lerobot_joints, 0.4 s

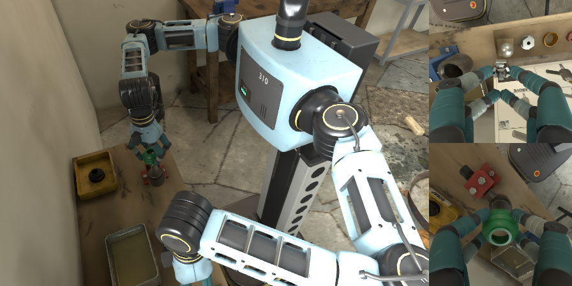R joints 86 31 -86 110 -92 93 123, 408 -61 177, 0 0 -100, -71 70 0, 25, tips 20 -20 130, 19 21 130, -19 25 131, -19 -25 131. L joints 71 72 -66 117 -92 98 124, 417 303 195, 0 0 -100, 16 99 0, 19, tips 19 18 131, 19 -17 131, -19 -7 127, -19 7 128. Torso joints 731. Base. Camera 457 494 778, -28 -63 -72, -91 41 0
{"right_j1.pos": 86.4, "right_j2.pos": 31.2, "right_j3.pos": -86.5, "right_j4.pos": 110.1, "right_j5.pos": -92.3, "right_j6.pos": 92.7, "right_j7.pos": 123.3, "right_grip.pos": 23, "right_thumb_x.pos": 19.6, "right_thumb_y.pos": -20.3, "right_thumb_z.pos": 129.8, "right_index_x.pos": 18.6, "right_index_y.pos": 21.2, "right_index_z.pos": 130.2, "right_middle_x.pos": -18.6, "right_middle_y.pos": 25.1, "right_middle_z.pos": 130.9, "right_ring_x.pos": -18.6, "right_ring_y.pos": -25.2, "right_ring_z.pos": 131.0, "left_j1.pos": 71.1, "left_j2.pos": 72.4, "left_j3.pos": -65.9, "left_j4.pos": 117.2, "left_j5.pos": -92.3, "left_j6.pos": 97.9, "left_j7.pos": 124.3, "left_grip.pos": 17, "left_thumb_x.pos": 18.7, "left_thumb_y.pos": 17.9, "left_thumb_z.pos": 130.7, "left_index_x.pos": 18.6, "left_index_y.pos": -17.1, "left_index_z.pos": 130.8, "left_middle_x.pos": -18.6, "left_middle_y.pos": -6.9, "left_middle_z.pos": 127.3, "left_ring_x.pos": -18.6, "left_ring_y.pos": 6.6, "left_ring_z.pos": 127.5, "t1.pos": 731.0, "forward.pos": 0.0, "left.pos": 0.0, "turn_left.pos": 0.0}

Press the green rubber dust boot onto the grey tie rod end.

{"right_j1.pos": 85.3, "right_j2.pos": 31.3, "right_j3.pos": -87.5, "right_j4.pos": 110.1, "right_j5.pos": -93.8, "right_j6.pos": 91.6, "right_j7.pos": 123.2, "right_grip.pos": 9, "right_thumb_x.pos": 17.1, "right_thumb_y.pos": -1.9, "right_thumb_z.pos": 122.6, "right_index_x.pos": 22.6, "right_index_y.pos": -11.8, "right_index_z.pos": 113.2, "right_middle_x.pos": -15.6, "right_middle_y.pos": -11.9, "right_middle_z.pos": 111.9, "right_ring_x.pos": -14.6, "right_ring_y.pos": 11.8, "right_ring_z.pos": 112.0, "left_j1.pos": 71.1, "left_j2.pos": 72.3, "left_j3.pos": -65.9, "left_j4.pos": 117.2, "left_j5.pos": -92.3, "left_j6.pos": 98.0, "left_j7.pos": 124.4, "left_grip.pos": 3, "left_thumb_x.pos": 18.8, "left_thumb_y.pos": 8.9, "left_thumb_z.pos": 127.7, "left_index_x.pos": 21.6, "left_index_y.pos": -3.1, "left_index_z.pos": 125.8, "left_middle_x.pos": -18.6, "left_middle_y.pos": -4.7, "left_middle_z.pos": 126.3, "left_ring_x.pos": -18.6, "left_ring_y.pos": 4.4, "left_ring_z.pos": 126.5, "t1.pos": 731.0, "forward.pos": 0.0, "left.pos": 0.0, "turn_left.pos": 0.0}
